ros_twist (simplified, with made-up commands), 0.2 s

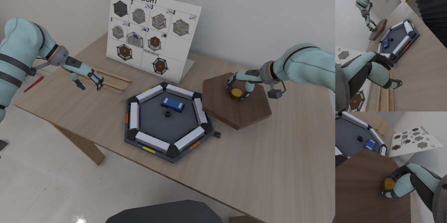R 476 -306 101, 1 0 -100, 82 57 1, 30, tips 13 18 104, 17 60 105, 3 60 105. L 569 195 99, 0 0 -100, 12 99 0, 41, tips 13 -12 105, 17 -66 105, 3 -67 105. Base. Head -8 46. Camera 144 -12 497, 58 -10 -81, -14 -99 2

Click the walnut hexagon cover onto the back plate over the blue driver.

right_twist: {linear: {x: -0.012, y: 0.157, z: -0.002}, angular: {x: 0.03, y: 0.00, z: 0.19}}
right_gripper: {position: 0.015}
right_thumb: {thumb_x: -0.007, thumb_y: -0.001, thumb_z: -0.004}
right_index: {index_x: 0.000, index_y: 0.000, index_z: 0.000}
right_middle: {middle_x: 0.000, middle_y: 0.000, middle_z: 0.000}
left_twist: {linear: {x: 0.000, y: 0.002, z: 0.000}, angular: {x: 0.00, y: 0.00, z: 0.00}}
left_gripper: {position: 0.041}
left_thumb: {thumb_x: 0.000, thumb_y: 0.000, thumb_z: 0.000}
left_index: {index_x: 0.000, index_y: 0.000, index_z: 0.000}
left_middle: {middle_x: 0.000, middle_y: 0.000, middle_z: 0.000}
cmd_vel: {linear: {x: 0.000, y: 0.000}, angular: {z: 0.00}}
head: {pan: 0.00, tilt: 0.00}
